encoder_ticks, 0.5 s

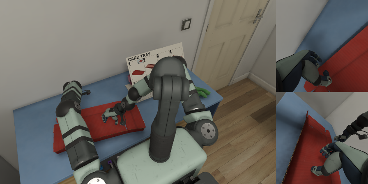R joints 120 15 53 116 27 16 -42, 453 34 64, 3 3 -100, 67 74 5, 48, tips 12 9 104, 18 70 105, 3 70 105, -10 70 102. L joints 108 2 27 48 34 -40 -28, 646 156 47, -37 2 -93, -93 6 37, 20, tips 14 -17 90, 14 -62 91, 5 -37 63, -8 -34 56. Torso joints 741. Base. Camera -152 192 911, 62 -34 -71, -48 -88 0
3409,2222,2655,3366,2356,2229,1570,48,12,9,104,18,70,105,3,70,105,-10,70,102,3282,2073,2351,2598,2439,1596,1732,20,14,-17,90,14,-62,91,5,-37,63,-8,-34,56,741,0,0,2048

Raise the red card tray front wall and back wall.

3351,2206,2613,3211,2242,2030,1306,48,13,9,104,18,70,105,3,69,105,-10,70,102,3283,2073,2351,2599,2440,1596,1732,20,14,-17,90,14,-62,91,5,-37,63,-8,-34,56,741,0,0,2048
